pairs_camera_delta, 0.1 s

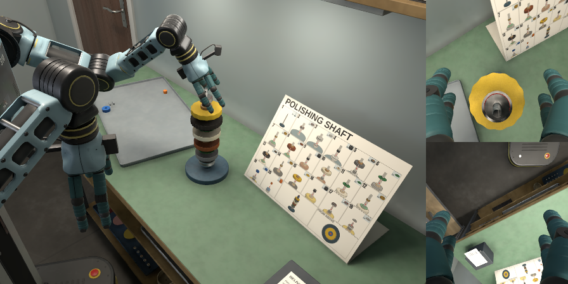R -210 94 636, 0 80 60, -20 -59 78, 112, tips 19 -66 131, 19 66 131, -19 66 131, -19 -66 131. L 1 -141 1043, 49 66 56, 10 60 -80, 112, tips 19 66 131, 19 -65 131, -19 -65 131, -19 65 131. Base. Camera 812, 0 -80 -60

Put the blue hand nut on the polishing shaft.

R: position x=+1 y=+0 z=+0 rotation rx=-0.1 ry=+0.0 rz=+0.0 | L: position x=-13 y=-3 z=-3 grip=-20 thumb thumb_x=+0 thumb_y=-12 thumb_z=+0 index index_x=+0 index_y=+11 index_z=+0 middle middle_x=+0 middle_y=+12 middle_z=+0 ring ring_x=+0 ring_y=-12 ring_z=+0 | base forward=+0 left=+0 turn_left=+0.0
